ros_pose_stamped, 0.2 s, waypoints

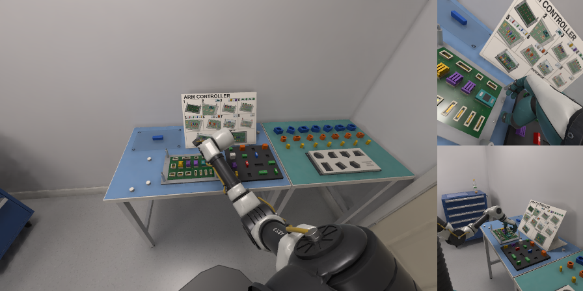R 560 -401 80, 0 0 -100, 87 -50 0, 38, tips 15 21 124, 23 74 125, 6 73 125, -10 40 66, -21 39 60. Base. Head -36 40. Camera 87 -54 687, 58 -45 -68, -59 -81 3
pose: {position: {x: 0.5604, y: -0.4014, z: 0.0795}, orientation: {x: 0.865, y: 0.501, z: 0.001, w: 0.002}}
gripper: {position: 0.0378}
thumb: {thumb_x: 0.0149, thumb_y: 0.0207, thumb_z: 0.1241}
index: {index_x: 0.0234, index_y: 0.0736, index_z: 0.1253}
middle: {middle_x: 0.0060, middle_y: 0.0734, middle_z: 0.1253}
ring: {ring_x: -0.0101, ring_y: 0.0400, ring_z: 0.0657}
little: {little_x: -0.0211, little_y: 0.0392, little_z: 0.0597}
base: {forward: 0.0000, left: 0.0000, turn_left: 0.000}
head: {pan: -0.627, tilt: 0.697}

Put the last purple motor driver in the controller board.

pose: {position: {x: 0.5365, y: -0.4315, z: 0.0775}, orientation: {x: 0.864, y: 0.503, z: -0.001, w: 0.002}}
gripper: {position: 0.0372}
thumb: {thumb_x: 0.0149, thumb_y: 0.0202, thumb_z: 0.1241}
index: {index_x: 0.0234, index_y: 0.0735, index_z: 0.1252}
ring: {ring_x: -0.0102, ring_y: 0.0400, ring_z: 0.0654}
little: {little_x: -0.0208, little_y: 0.0392, little_z: 0.0598}
